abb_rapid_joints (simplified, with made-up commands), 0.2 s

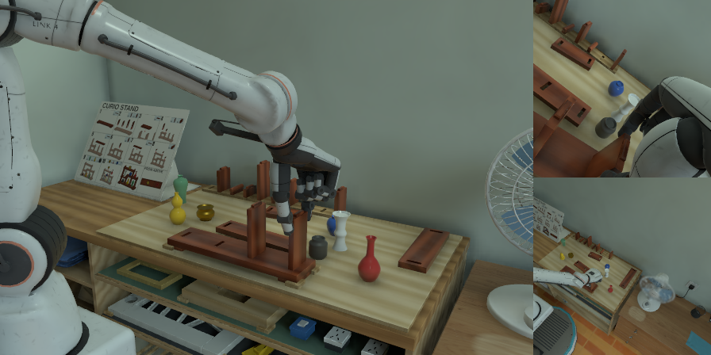R joints 49 -6 121 30 51 -88, 466 -278 135, 7 -1 -100, 100 -1 7, 31, tips 22 31 176, 22 103 178, 9 64 89, -14 61 80, -31 60 72. Torso joints 405. Base. Camera -319 -694 475, 82 51 -28, 53 -85 0
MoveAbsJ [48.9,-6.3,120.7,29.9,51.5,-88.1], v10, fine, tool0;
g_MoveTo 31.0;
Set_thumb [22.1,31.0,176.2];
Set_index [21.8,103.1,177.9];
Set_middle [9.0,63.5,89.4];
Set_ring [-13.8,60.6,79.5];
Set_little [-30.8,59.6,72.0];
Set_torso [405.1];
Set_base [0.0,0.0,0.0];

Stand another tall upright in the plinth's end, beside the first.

MoveAbsJ [48.9,-6.3,120.9,30.0,51.3,-88.2], v10, fine, tool0;
g_MoveTo 32.2;
Set_thumb [22.1,29.5,176.2];
Set_index [21.8,103.6,177.7];
Set_middle [9.0,63.3,89.8];
Set_ring [-14.1,60.9,79.4];
Set_little [-30.3,59.5,71.9];
Set_base [0.0,0.1,0.0];
